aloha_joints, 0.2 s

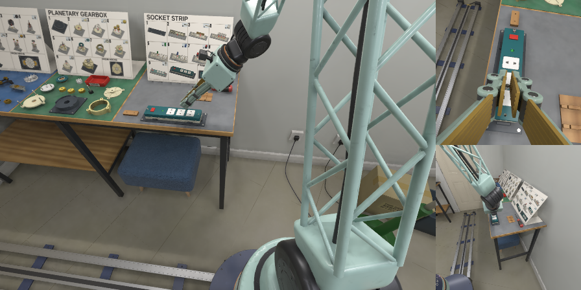R joints 10 27 128 -103 -41 -142, 691 101 94, 29 59 -75, 90 -44 1, 7. Torso joints 18. Base. Camera 53 186 590, 61 -20 -77, -32 -95 0
[0.175, 0.464, 2.240, -1.806, -0.709, -2.474, 0.04, 0.018, 0.000, 0.000, 0.000]

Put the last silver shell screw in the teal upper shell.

[0.231, 0.471, 2.246, -1.860, -0.721, -2.482, 0.00, 0.018, 0.000, 0.000, 0.000]
